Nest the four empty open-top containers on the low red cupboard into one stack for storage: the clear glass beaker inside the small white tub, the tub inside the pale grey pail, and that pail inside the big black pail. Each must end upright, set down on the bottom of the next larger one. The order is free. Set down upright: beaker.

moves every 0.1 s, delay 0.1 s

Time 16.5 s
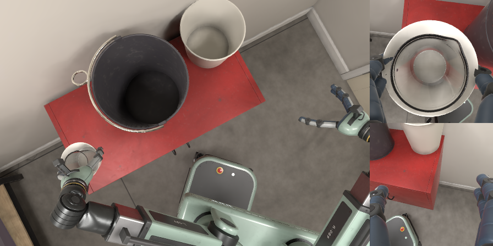C587 R610698278448565555573500569126t500425646i512574647m488574647e635666222 L419691231477590537585500552107t500563646i512438646m488439647e452651198

L534445528500505500500
L537448531500505500500
L539451533501505500500
L541456536500505500500
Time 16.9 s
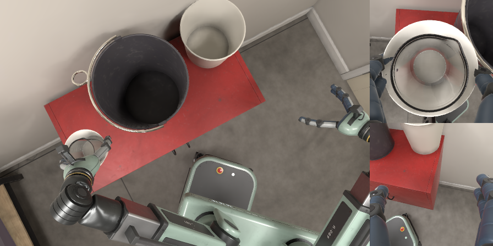C587 R610698278448565555573500569126t500425646i512574647m488574647e635666222 L431673242479590538588500547107t500563646i512438646m488439647e459635206

L544461539500505500500
L546467543500505499500
L547473545501505499500
L548479546501505499500
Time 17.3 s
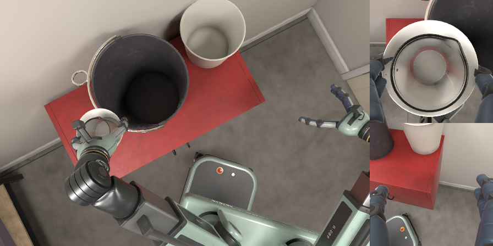C587 R610698278448565555573500569126t500425646i512574647m488574647e635666222 L445660256481590539591501542107t500563646i512438646m488439647e468623217

L549484547501505500500
L550489548500505500500
L551493549500505500500
L550498549500505500500
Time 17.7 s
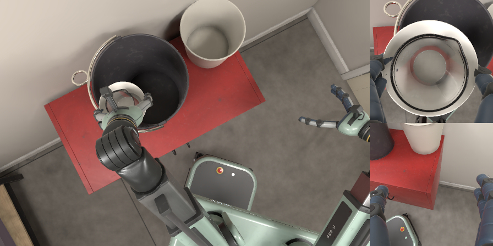C587 R610698278448565555573500569126t500425646i512574647m488574647e635666222 L461655272483590540593501537107t500563646i512438646m488439647e480618231

L550501550501505500500
L549505549501504500500
L550507549501504499500
L549509549501504499500
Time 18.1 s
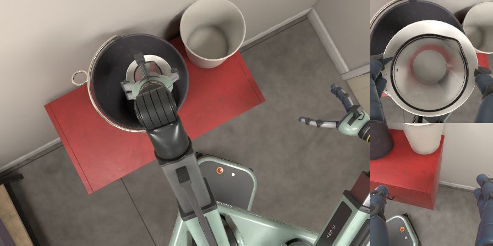C587 R610698278448565555573500569126t500425646i512574647m488574647e635666222 L478656290485590541595501533107t500563646i512438646m488439647e492617245

L549512549500505499500
L547515549500505500500
L547518548500505500500
L546522547501505500500
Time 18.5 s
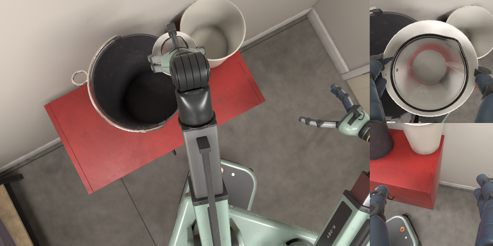C587 R610698278448565555573500569126t500425646i512574647m488574647e635666222 L494661307488590541596500527107t500563646i512438646m488439647e504620261

L544525546501505500500
L542531545501505500500
L539536543501504500500
L536542541501504499500
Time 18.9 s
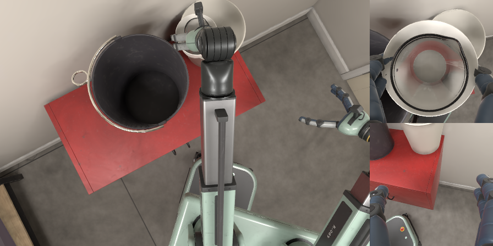C587 R610698278448565555573500569126t500425646i512574647m488574647e635666222 L508670324490590542598501522107t500563646i512438646m488439647e515627275

L533546539500504499500
L529550536500504500500
L526552534500504500500
L522550529501504500500
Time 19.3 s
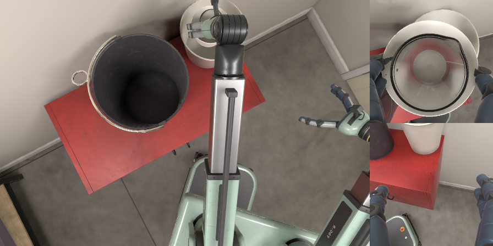C587 R610698278448565555573500569126t500425646i512574647m488574647e635666222 L519687338492590543598500518107t500563646i512438646m488439647e523640287

R500499500 L519546525501504500500
L514539519
L510531514500502500500
L506519508
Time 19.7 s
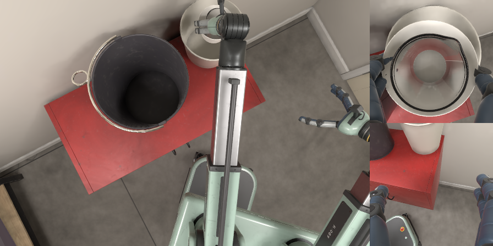C587 R610698278448565555573500569126t500425646i512574647m488574647e635666222 L525703347493590543599501514107t500563646i512438646m488439647e528654296

hold
hold
hold
hold
hold
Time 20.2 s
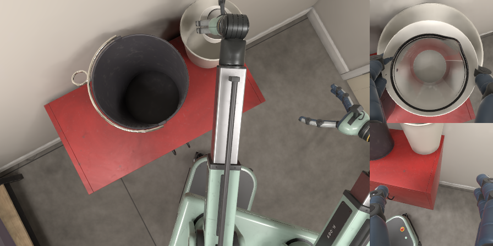C587 R610698278448565555573500569126t500425646i512574647m488574647e635666222 L526706348494590543599500513107t500563646i512438646m488439647e529658298

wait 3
L499509501
L499521503
L499535505
L500542507
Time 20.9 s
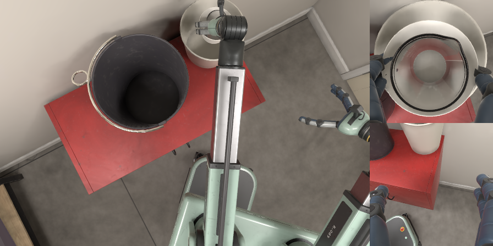C587 R610698278448565555573500569126t500425646i512574647m488574647e635666222 L526711349494590543599500513107t500563646i512438646m488439647e529661298

L499548507
L499551508
L499553508
L499554508
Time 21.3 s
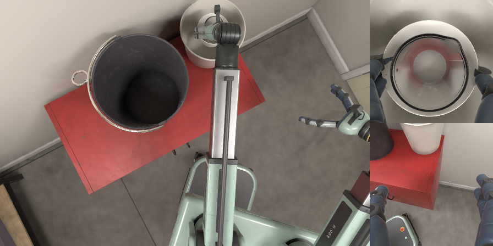C587 R610698278448565555573500569126t500425646i512574647m488574647e635666222 L525727351494590543599500513107t500563646i512438646m488439647e528674300

L499554507
L499552507
L500547506
L500541505
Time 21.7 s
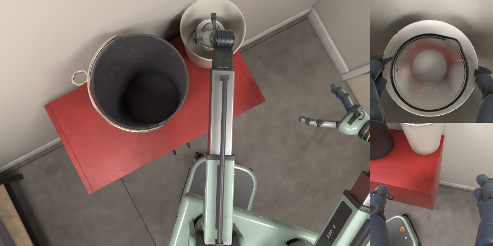C587 R610698278448565555573500569126t500425646i512574647m488574647e635666222 L525746354494590543599500513107t500563646i512438646m488439647e528690303

L500533503
L500526501
L500518500
L500513500
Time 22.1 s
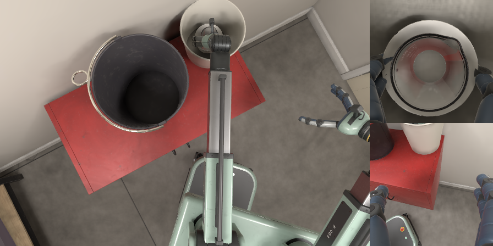C587 R610698278448565555573500569126t500425646i512574647m488574647e635666222 L525758356494590543599500513107t500563646i512438646m488439647e528701304

L500507500
hold
hold
hold
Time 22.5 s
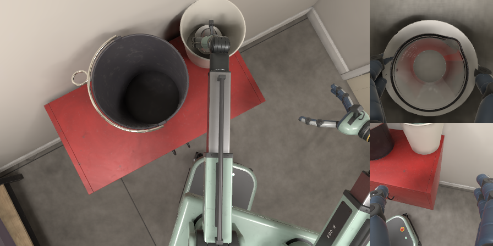C587 R610698278448565555573500569126t500425646i512574647m488574647e635666222 L525761356494590543599500513109t500564645i512437646m488439647e528704304

Lt500489502i500514502m500511502
Lt500496501i500505501m500504501
Lt500501500i500499500m500499500
Lt500503500i500497500m500497500
Lt500504500i500495500m500495500
Lt500510500i500489500m500487500
Lt500509500m500487499
Lt500506500i500495500m500493500
Lt500501500m500501500
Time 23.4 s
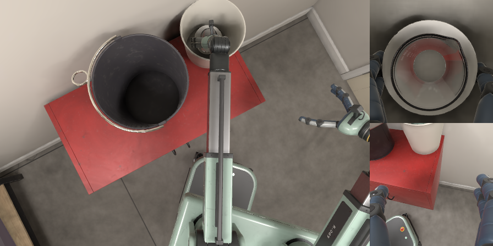C587 R610698278448565555573500569126t500425646i512574647m488574647e635666222 L525761356494590543599500513126t500575645i512426646m488426646e528704304

Lt500499500
Li500501500
hold
Lm500499500
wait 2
L500487498
L501473496500501501500
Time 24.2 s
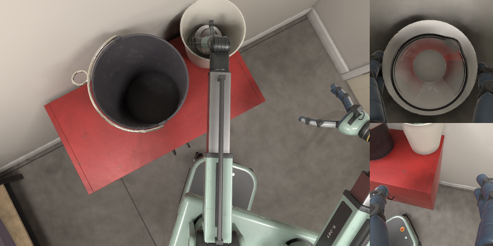C587 R610698278448565555573500569126t500425646i512574647m488574647e635666222 L525761356494590543599500513126t500575645i512426646m488426646e528704304

L502454494501504504500
L504443492501507508500t500498500i500502500m500502500
L506434491500511513500t500495502i500505502m500504502
L509431489500515518500t500496500i500505500m500505500
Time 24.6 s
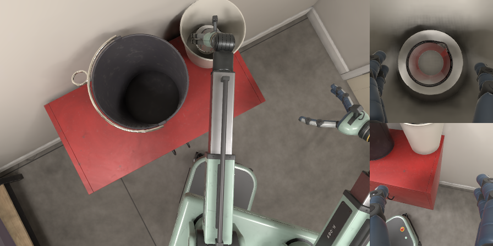C587 R610698278448565555573500569126t500425646i512574647m488574647e635666222 L526746354491589544600506508126t500574645i512427646m488427647e529694302

L513434488499518522500t500489500i500512500m500511500
L517440487498519525500t500490499
L523449485497518527500t500491499i500511499m500510499
L530457483497517527500t500493499i500511499m500510499
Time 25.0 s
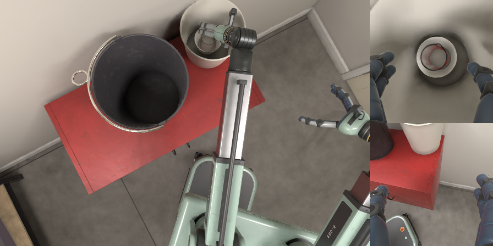C587 R610698278448565555573500569126t500425646i512574647m488574647e635666222 L530724350478586546594531487107t500563646i512439647m488438647e539677298

L538467479497515528500t500494500i500512500m500511500
L542475477497513528500t500494500i500513500m500512500
L543485477497510526500t500494500i500513500m500512500
L539493480497506522500t500492500i500512500m500512500
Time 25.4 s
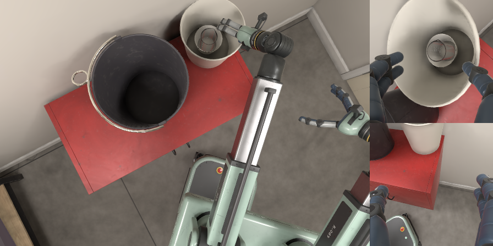C587 R610698278448565555573500569126t500425646i512574647m488574647e635666222 L542713343459578547576558470086t500555645i512454646m488451647e558670291

L529506485498503516500t500492500i500512500m500512500
L519515490499501511500t500491500i500512500m500512500
L509515495t500491500i500512500m500512500
Lt500491500i500505500m500511500
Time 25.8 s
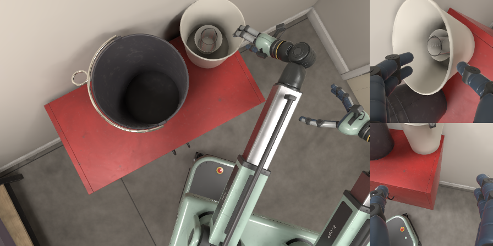C587 R610698278448565555573500569126t500425646i512574647m488574647e635666222 L552715338447570547562570465062t500545645i512468646m488465647e574675287

Lt500489500i500505500m500505500
Lt500488500i500503500m500505500
Lt500488500
Lt500498500i500503500m500504500
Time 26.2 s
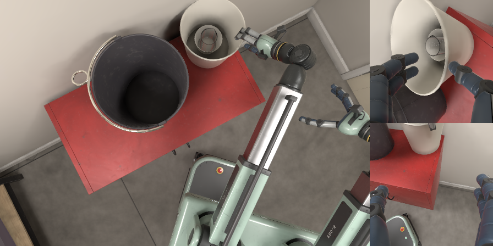C587 R610698278448565555573500569126t500425646i512574647m488574647e635666222 L552716338446570547561571465042t500533646i512474646m488473647e575677286

Lt500494498i500507498m500507498
Lt500497500i500501500m500502500
L499508500t500498500m500498500
L498519501t500499501i500497501
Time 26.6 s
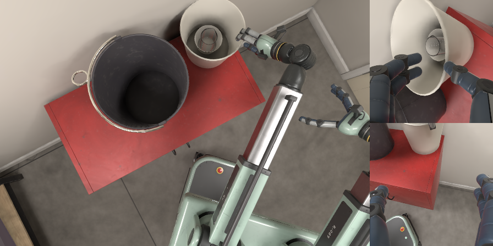C587 R610698278448565555573500569126t500425646i512574647m488574647e635666222 L552716338446570547561571465032t500527645i512478646m488478646e575677286

L496531502
L496536502t500497500i500503500m500503500
L496535502t500495500i500504500m500505500
L497529501t500495500i500504500
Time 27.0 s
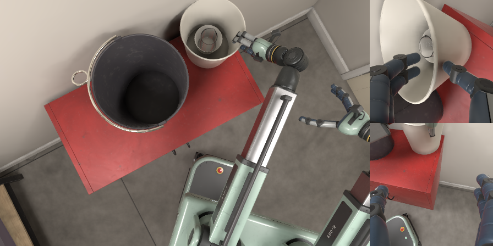C587 R610698278448565555573500569126t500425646i512574647m488574647e635666222 L551726339446570547561571465031t500525645i512477646m488477646e575684287

L498518501t500495500i500504500m500505500
L499509500t500495500i500504500m500505500
Lt500495500i500504500m500505500
Lt500495500i500504500m500505500
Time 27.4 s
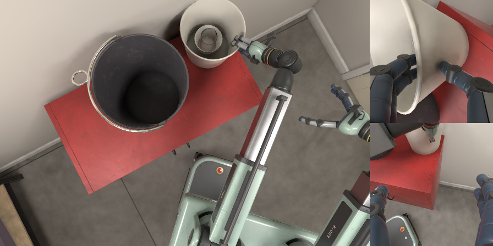C587 R610698278448565555573500569126t500425646i512574647m488574647e635666222 L550733339446570547561571465020t500519645i512482646m488482646e574691287

Lt500501500i500504500m500505500
Lt500501500i500504500m500505500
Li500504500m500505500
Li500504500m500505500
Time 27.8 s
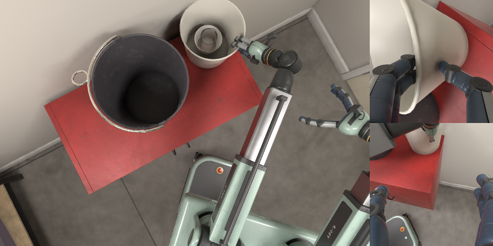C587 R610698278448565555573500569126t500425646i512574647m488574647e635666222 L550733339446570547561571465014t500518646i512486646m488488647e574691287

Li500504500m500505500
Li500504500m500505500
Li500504500m500504500
Li500505500m500503500
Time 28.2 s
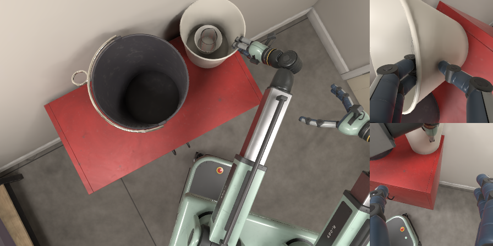C587 R610698278448565555573500569126t500425646i512574647m488574647e635666222 L550733339446570547561571465009t500518646i512491647m488494647e574691287

Lt500498499i500501499
Lt500489495i500507496m500508496
Lt500480492i500513493m500514493
Lt500478490i500517492m500516491
hold
Lt500483492i500515493m500514493
L500498500500500501500t500481491i500517492m500515492
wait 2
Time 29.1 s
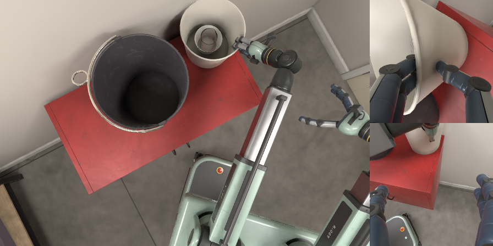C587 R610698278448565555573500569126t500425646i512574647m488574647e635666222 L550733339447570547562570465002t500514644i512493646m488497645e574691287

hold
R500496500 L500496499
R500492500e500493500 L500492499e501494499
R500489499e500490500 L500488499e501490499
R500491499
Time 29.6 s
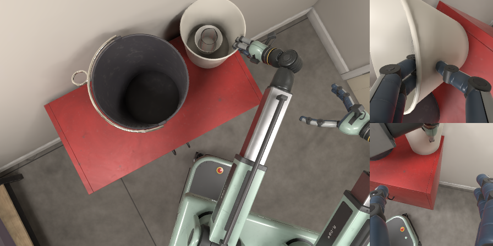C587 R610696278448565555573500569126t500425646i512574647m488574647e635665222 L550732339447571547562570464002t500514644i512493646m488497645e574690287

hold
hold
hold
hold
